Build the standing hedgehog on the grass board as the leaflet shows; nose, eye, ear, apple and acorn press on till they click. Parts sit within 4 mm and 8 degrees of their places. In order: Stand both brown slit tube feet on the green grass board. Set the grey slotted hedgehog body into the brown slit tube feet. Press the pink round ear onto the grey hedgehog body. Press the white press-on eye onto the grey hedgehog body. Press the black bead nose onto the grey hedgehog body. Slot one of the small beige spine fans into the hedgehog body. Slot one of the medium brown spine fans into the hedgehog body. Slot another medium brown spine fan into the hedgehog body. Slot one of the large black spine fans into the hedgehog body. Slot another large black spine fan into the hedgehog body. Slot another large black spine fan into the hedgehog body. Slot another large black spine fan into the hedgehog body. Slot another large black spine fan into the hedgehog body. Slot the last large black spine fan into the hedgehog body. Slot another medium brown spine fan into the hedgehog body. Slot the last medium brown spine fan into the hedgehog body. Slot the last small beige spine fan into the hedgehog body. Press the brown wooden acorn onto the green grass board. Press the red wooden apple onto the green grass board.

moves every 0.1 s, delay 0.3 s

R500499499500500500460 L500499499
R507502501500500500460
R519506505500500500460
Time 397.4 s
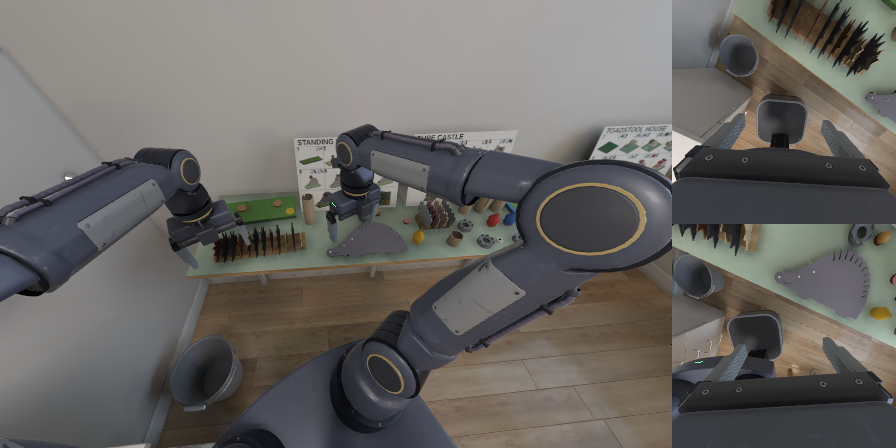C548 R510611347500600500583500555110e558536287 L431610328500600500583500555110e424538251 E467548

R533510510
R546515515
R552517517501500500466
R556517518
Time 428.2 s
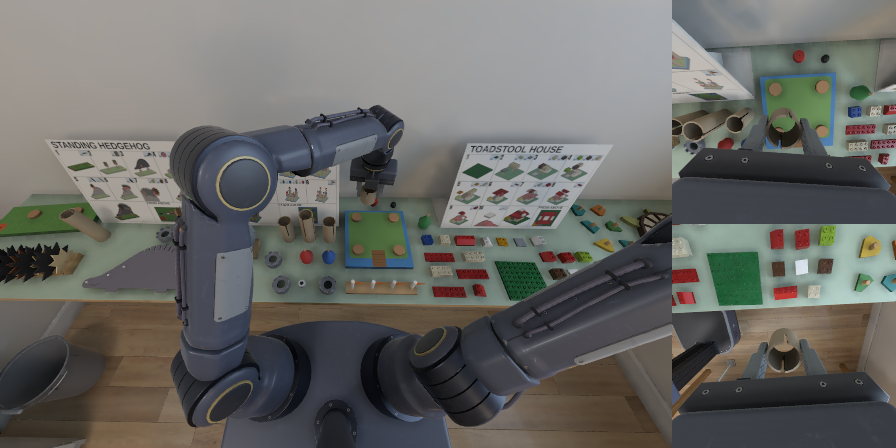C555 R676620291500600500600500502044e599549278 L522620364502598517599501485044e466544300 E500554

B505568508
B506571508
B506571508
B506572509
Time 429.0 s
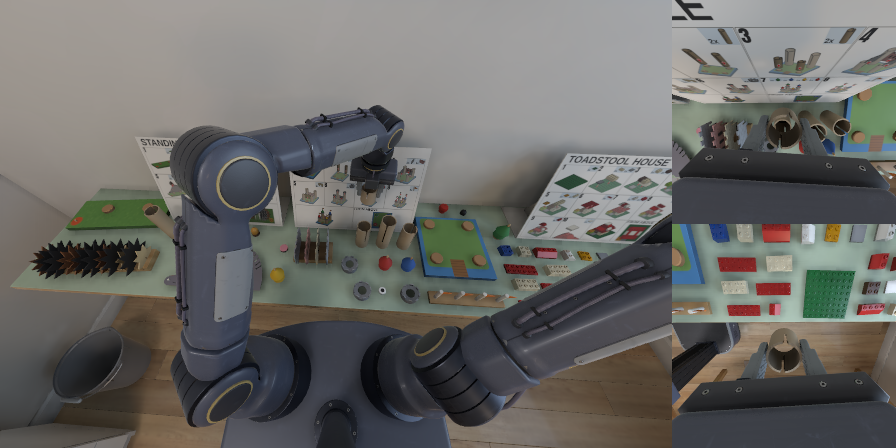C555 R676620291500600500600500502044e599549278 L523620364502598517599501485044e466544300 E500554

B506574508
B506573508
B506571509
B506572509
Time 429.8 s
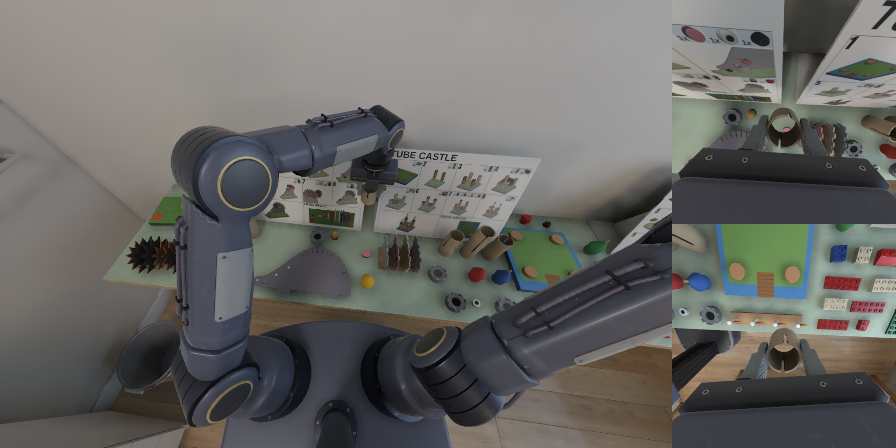C555 R676621291500600500600500502044e599549278 L523620364502598517599501485044e466544300 E500554

R499499499 B505564507
B505561508
B505559507
B505555506
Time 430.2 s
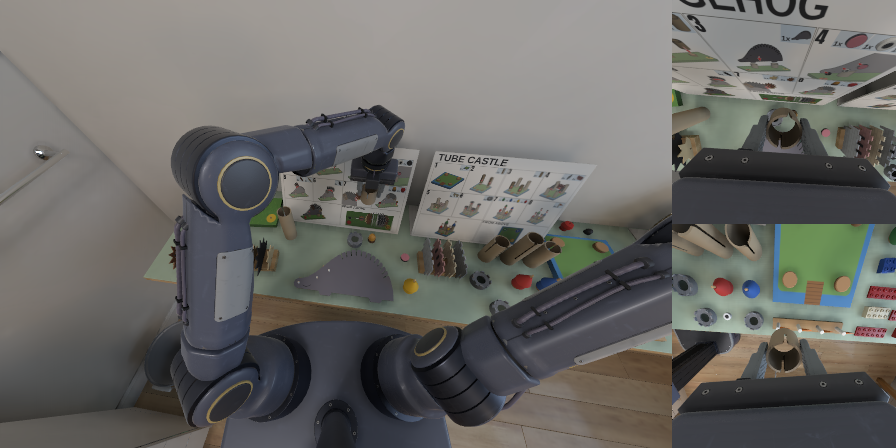C555 R676621291500600500600500502044e600549278 L523620364502598517599501485044e467544300 E500554

B505550506
B504548506
B503544505
B503540505
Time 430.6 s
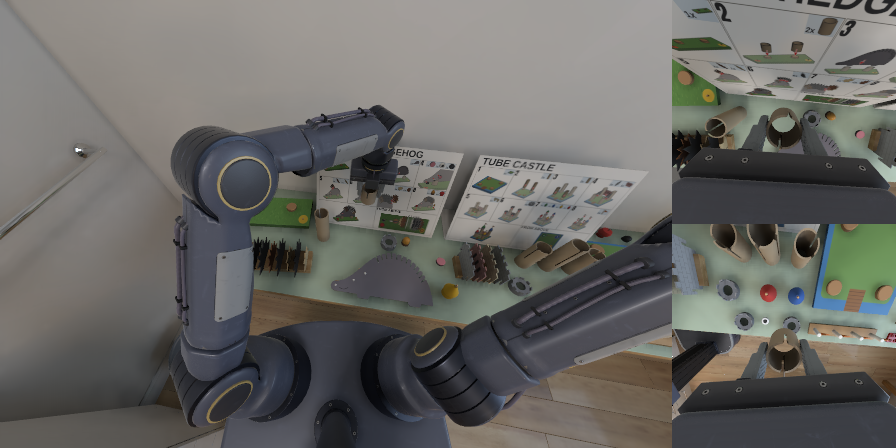C555 R677620291500600500600500502044e600549278 L523620364502598517599500485044e467544300 E500554

B503536504
B503533504
B503528503
B503524503
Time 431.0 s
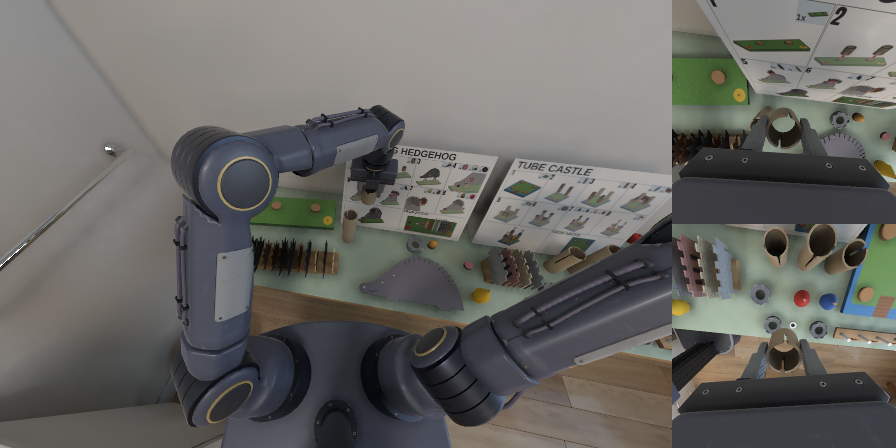C555 R677620291500600500600500502044e600549278 L523620364502598517599500485044e467544300 E500554

B502520502
B501516502
B501511502
B501506501
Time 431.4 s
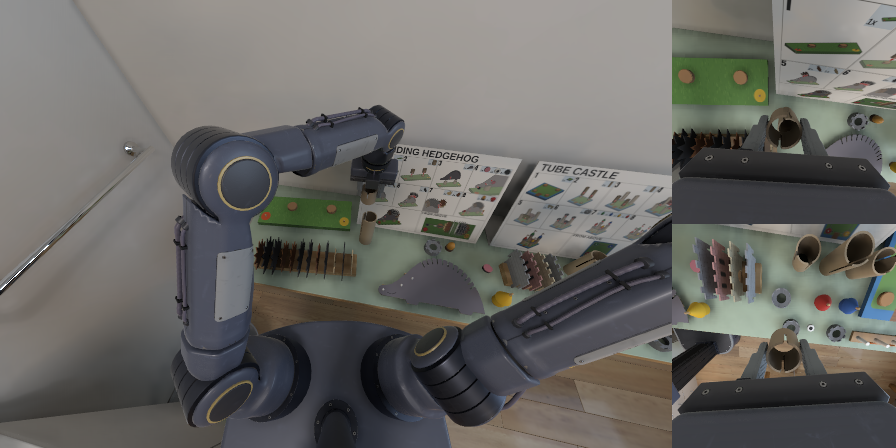C555 R677620291500600500600500502044e600549278 L523620364502598517599500485044e467544300 E500554

hold
hold
hold
hold
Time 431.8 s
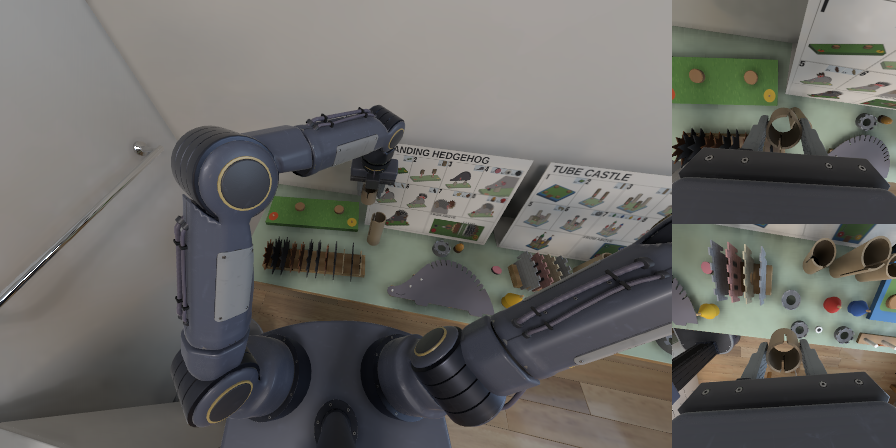C555 R677620291500600500600500502044e600549278 L523620364502598517599500485044e467544300 E500554

hold
hold
L489503503500506500500
L478508508499513500500
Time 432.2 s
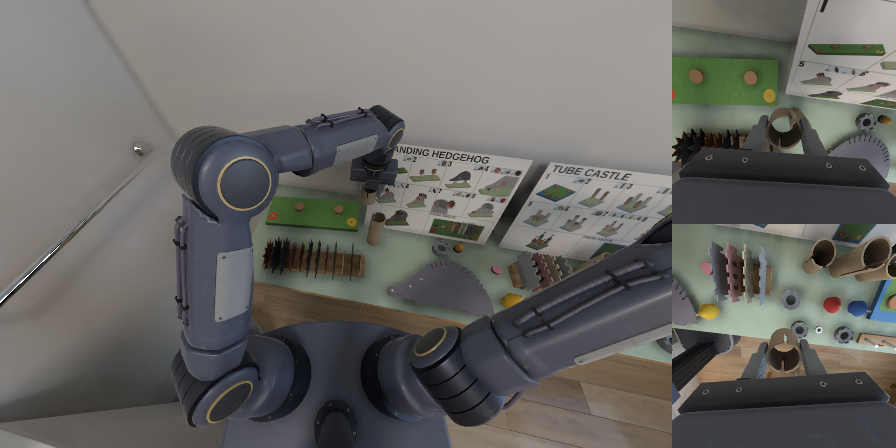C555 R676620291500600500600500502044e600549278 L523620364502598517599500485044e467544300 E500554

L467513512499520500500
L461516514499524501500
L464514513499523501500
L470513511499519501500
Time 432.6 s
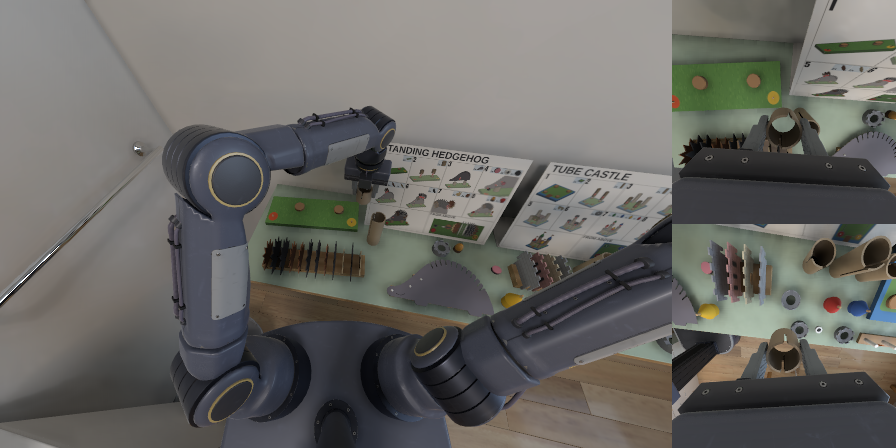C555 R676620291500600500600500502044e599549278 L518622366504599516597500476044e463544302 E500554

L479508508499513500500
L486504505500509500500
L484505505500510500500
L478508507500513500500
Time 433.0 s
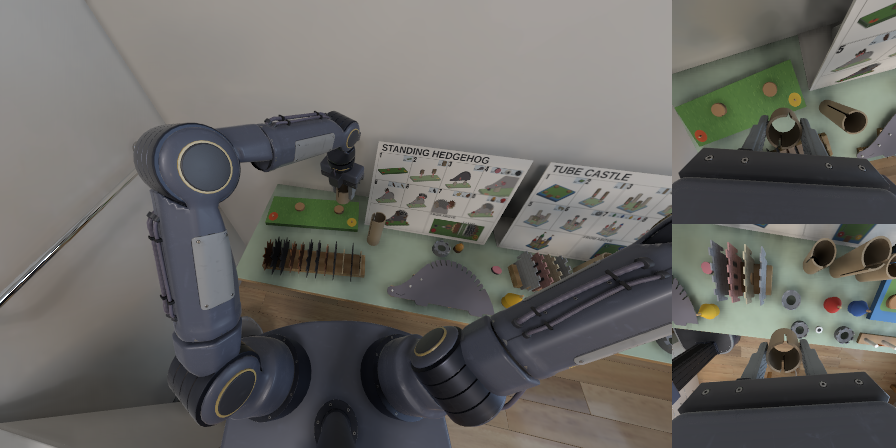C555 R676620291500600500600500502044e600549278 L504629371507599513584501445044e452546306 E500554

L472511511500516500500
L471512512500518499500
L478509509500514499500
L485505505500510500500
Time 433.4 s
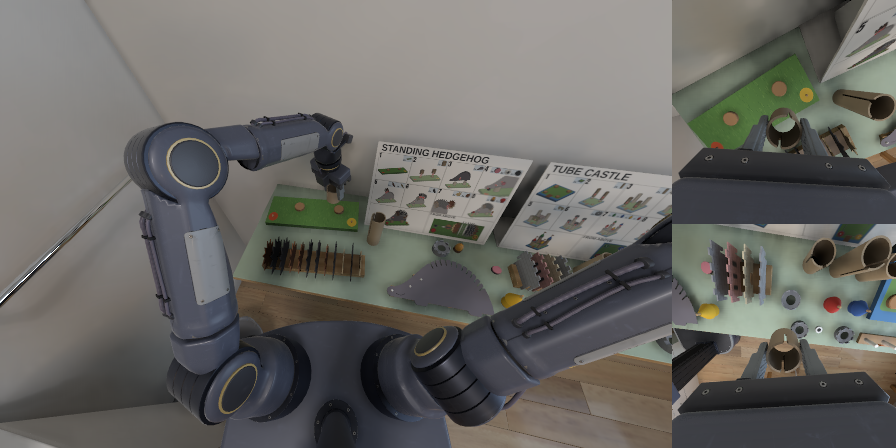C555 R676620291500600500600500502044e600549278 L496632375509599511573501432044e447548309 E500554

L486505504500509500500
L480508506500512499500
L469512511500518499500
L460516515501523499500
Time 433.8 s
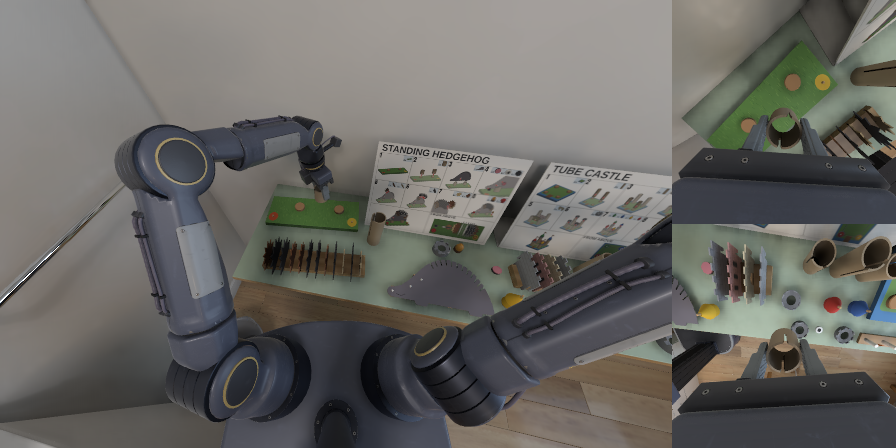C555 R676620291500600500600500502044e600549278 L487636379512599508557500418044e440551312 E500554

L460519515501524498500
L467520512501520498500
L479521507501512499500
L491520502501505500500
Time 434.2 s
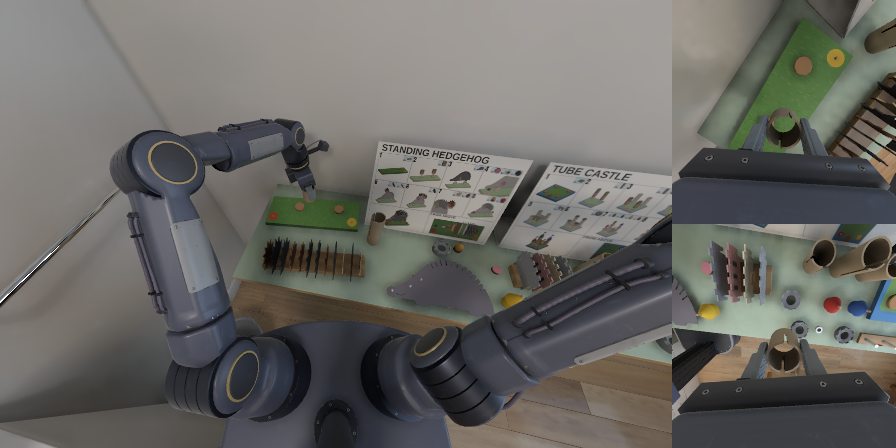C555 R676620291500600500600500502044e600549278 L474641384515599505533500406044e432556315 E500554

L498512500
hold
L499499499500500500500
hold
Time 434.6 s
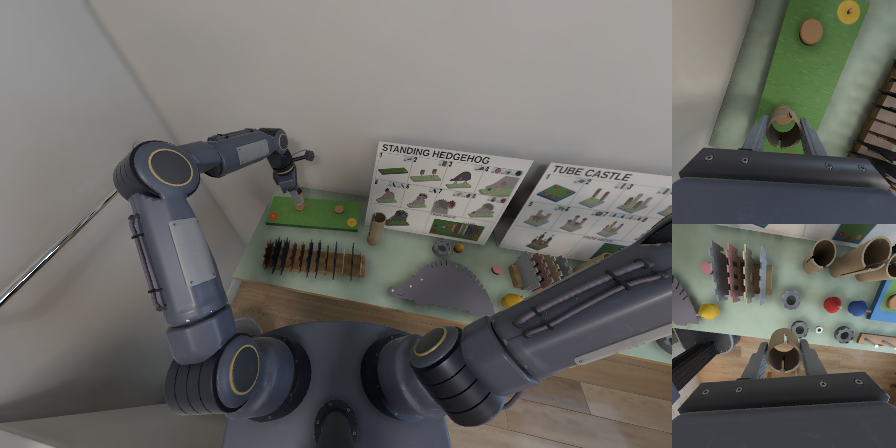C555 R677620290500600500600500502044e600549278 L465651387518598503514500401044e426563319 E500554

L500501499
L501508500500501500500
L501515500
L500515500500501500500
L499511499
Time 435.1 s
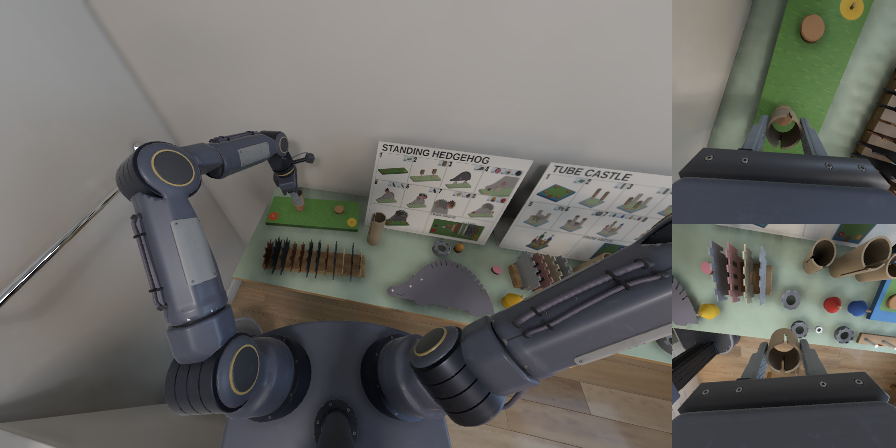C555 R677620290500600500600500502044e600549278 L465652387517598502513500401044e426564320 E500554

L499509499
L500509499
L500507500
hold
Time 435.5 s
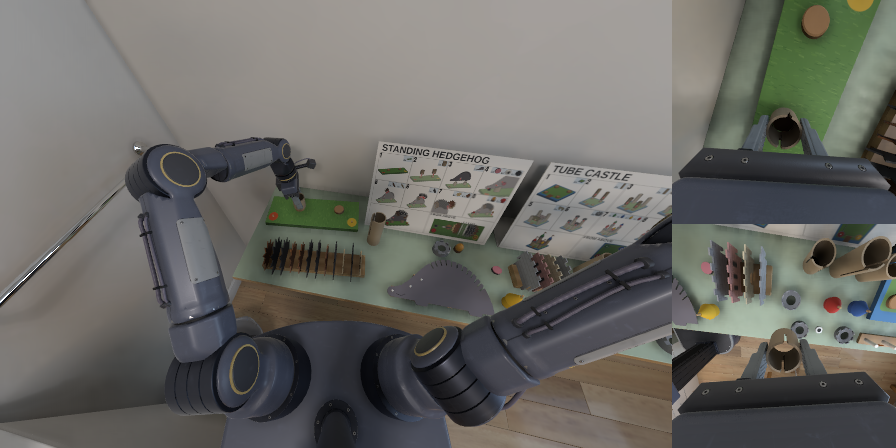C555 R676620290500600500600500502044e600549278 L465658388517598502512500401044e427566322 E500554

hold
L499499499
hold
hold
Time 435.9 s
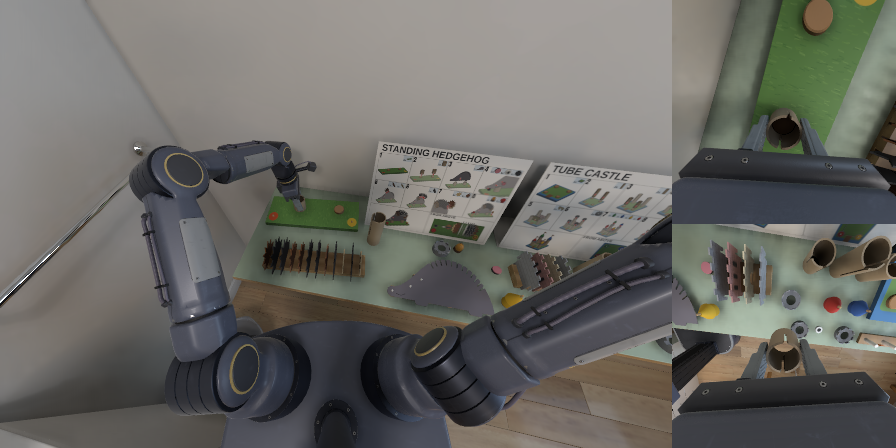C555 R676620291500600500600500502044e600549278 L465660388517598502512500401044e427567323 E500554

hold
L499499499500500500514
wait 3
R494498501500499500500 L500494500
R483495507500496500500 L499482500
R470492514500493500500 L498470499500498500500
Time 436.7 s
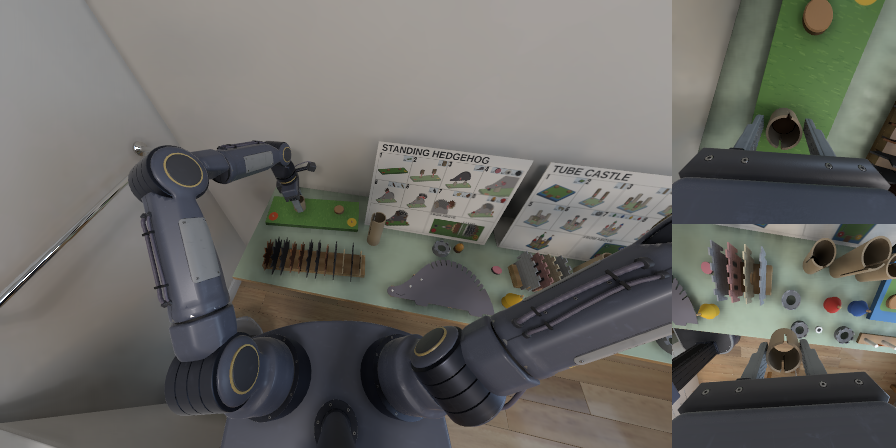C555 R676620290500600500600500502044e600549278 L465660388517598502512500401058e427567322 E500554

R457489521500489500500 L497465496499492501500
R448488526500487500500 L497467493498484501500
R445488527500486500500 L497472489496477502500
R443488529500486500500 L497476487496474503500
